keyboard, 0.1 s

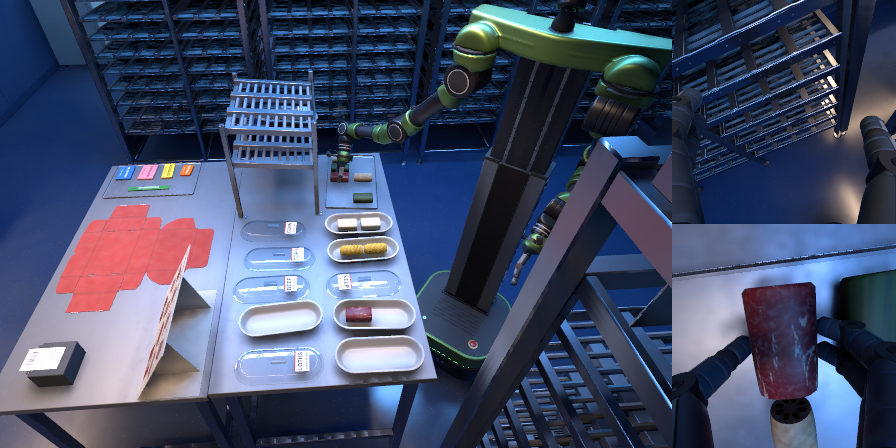R 22 1255 1655, -14 99 3, 6 -3 100, 51, tips 0 -34 146, 12 34 147, -12 34 147. L 645 1024 809, -6 51 -86, -90 35 26, 126, tips 0 75 145, 12 -74 147, -12 -74 147. Base. Camera 1289, 0 69 72, 100 0 0

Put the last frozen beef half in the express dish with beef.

R> x16 thumb 0 1 0 index 0 -1 0
